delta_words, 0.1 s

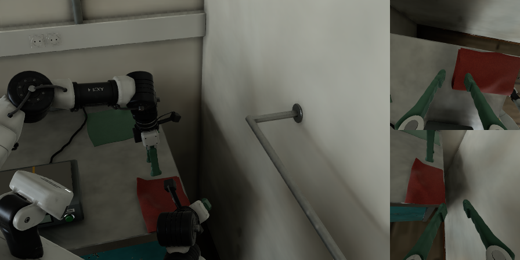R 19 881 831, 18 60 78, 81 -54 22, 44. L -117 929 1072, 8 100 5, 27 3 -96, 51. Camera 1878, 1 59 80, 100 -2 0

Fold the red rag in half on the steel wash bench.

R right 0 L right 6 down 15 near 8 tipnear 1 cw 1 tipleft 1 close 5
